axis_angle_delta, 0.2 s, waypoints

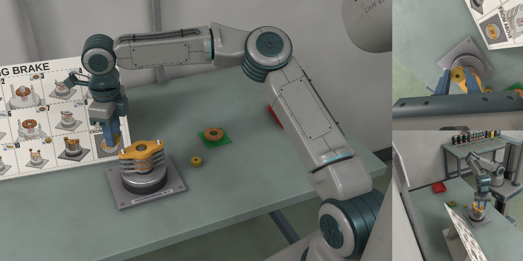R 558 290 1018, 0 0 -100, 73 -68 0, 29. Camera -237 526 1657, 68 -40 -61, -52 -86 -1

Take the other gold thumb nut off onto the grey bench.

position: 2.6 3.6 -1.7; rotation: -0.01 -0.02 -1.00 20.0; gripper: 0.0
